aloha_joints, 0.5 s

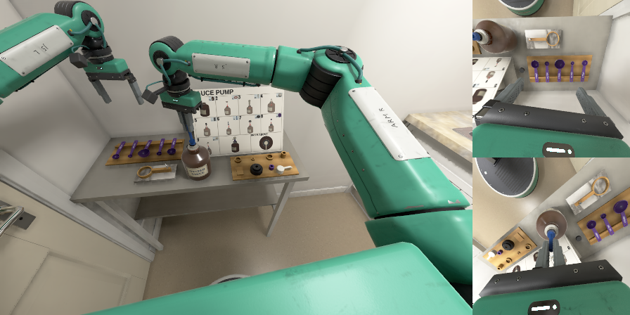R joints 105 7 -92 78 -75 93 -79, 601 67 235, 0 0 -100, 50 86 0, 9. L joints 105 33 -87 65 -83 105 -162, 720 278 293, 0 0 -100, 26 97 0, 110. Torso joints 636. Camera 136 -13 548, 68 -12 -72, -18 -98 0
[1.829, 0.583, -1.517, 1.135, -1.455, 1.834, -2.830, 1.00, 1.841, 0.118, -1.607, 1.354, -1.313, 1.621, -1.377, 0.08, 0.636]

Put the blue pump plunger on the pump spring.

[1.829, 0.583, -1.517, 1.135, -1.455, 1.834, -2.830, 1.00, 1.824, 0.119, -1.617, 1.363, -1.326, 1.605, -1.372, 0.05, 0.636]
